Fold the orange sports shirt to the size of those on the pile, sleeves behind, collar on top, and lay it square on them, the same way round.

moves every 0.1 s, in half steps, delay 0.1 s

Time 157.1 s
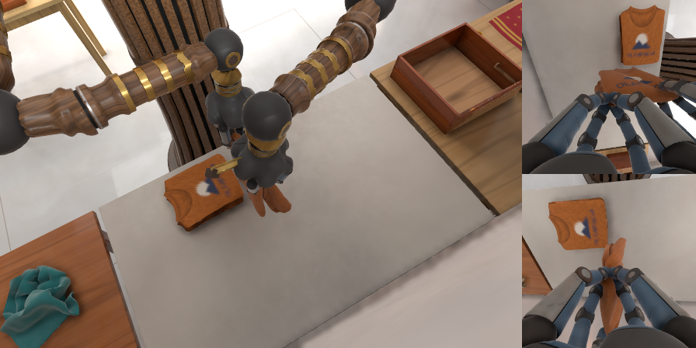C564 R466688368496599487594499467003t500491679i508501679m503514679r484501681e379600328 L482678333488599505407487534002t500511680i508500680m498490680r482498678e547623417

hold
hold
hold
hold
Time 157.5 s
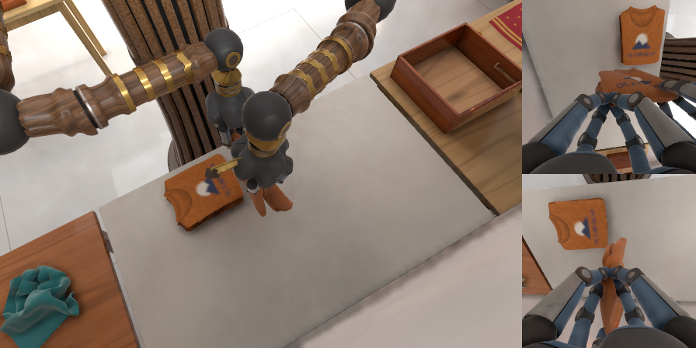C564 R466688368496599487594499467003t500491679i508501679m503514679r484501681e379600328 L482678333488599505407487534002t500511680i508500680m498490680r482498678e547623417

R496498502 L496498502
R493498502 L493498502
R489498504 L489498504
R485498504 L486498505
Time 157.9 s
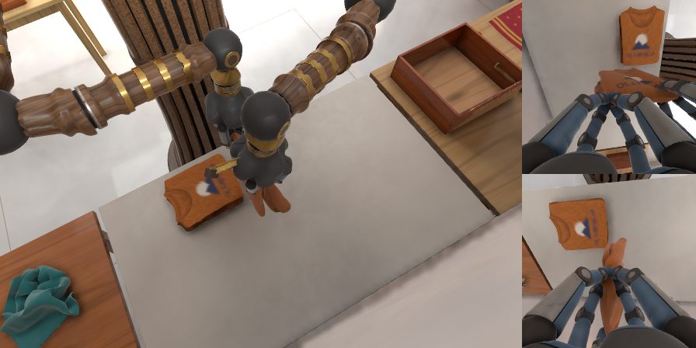C564 R466688368496599487594499467003t500491679i508501679m503514679r484501681e379600328 L482678334488599505407487534002t500511680i508500680m498490680r482498678e546623417

R482500504 L482498504
R478500506499498502500 L478498506499498502500
R474498505 L475500506
R471498506 L472500507
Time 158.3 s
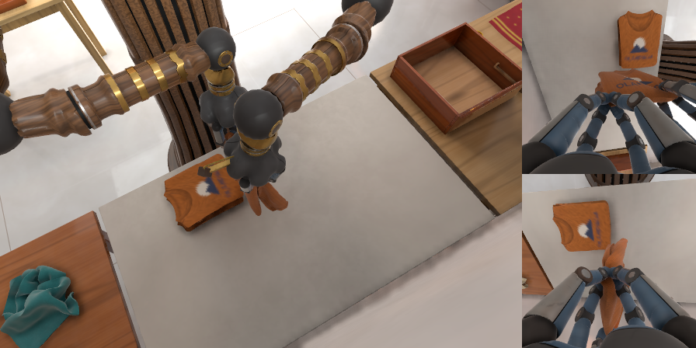C564 R462689369496599486595499468003t500491679i508501679m503514679r484501681e376600328 L478678334487599505407486533002t500511680i508500680m498490680r482498678e545624416

R466498505499500502500 L468498506
R464498505 L465498507499500502500
R462498507499498502500 L462500507499498502500
R460500507e475490494 L460500507499498502500e487502488
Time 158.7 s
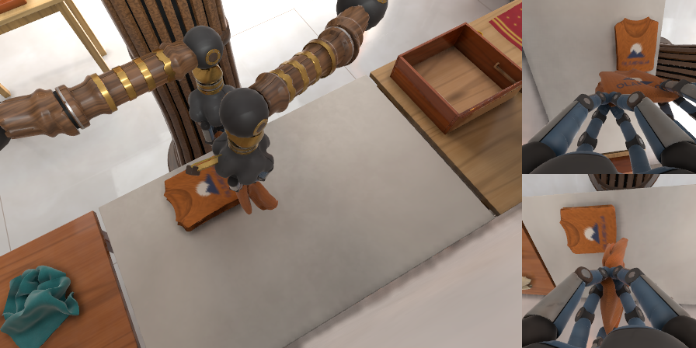C564 R454688370496599486595500468003t500491679i508501679m503514679r484501681e371600328 L471679335486599504406486532002t500511680i508500680m498490680r482498678e542626415

R458500506500498503500 L458500506
R455498504499498504500 L459500505499498502500
R454498505 L456500505499498504500
R454500505 L455500507
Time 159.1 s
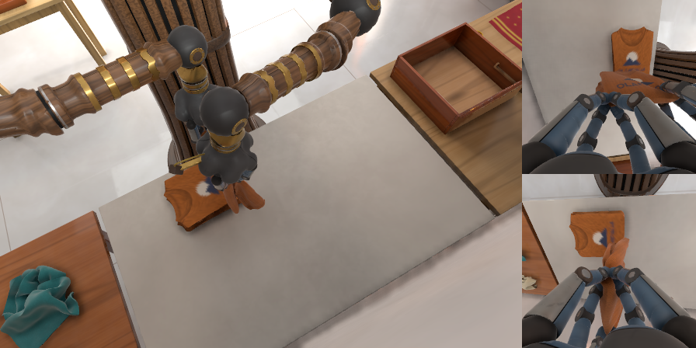C564 R445688371494599485595501469003t500491679i508501679m503514679r484501681e365598327 L462679336485599504406485531002t500511680i508500680m498490680r482498678e539627413

R452500504499498502500 L454500505499498502500
R449498502498498503500 L450500503498498503500e479500482
R449498502499498504500 L452500501498498503500
R450500500e462480497 L452500501
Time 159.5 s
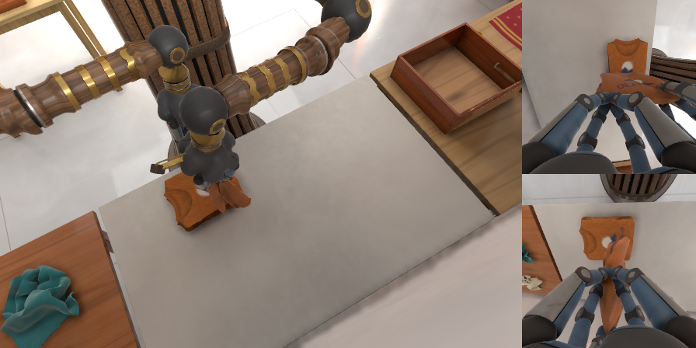C564 R434688371493598484596502471003t500491679i508501679m503514679r484501681e356597326 L451679336483599503406483530002t500511680i508500680m498490680r482498678e534629410

R450500497498500503500 L450502500499498502500
R448498496498498503500 L451500496498498503500
R449498495499498504500 L451500496498498503500
R449500495 L452500494498498503500
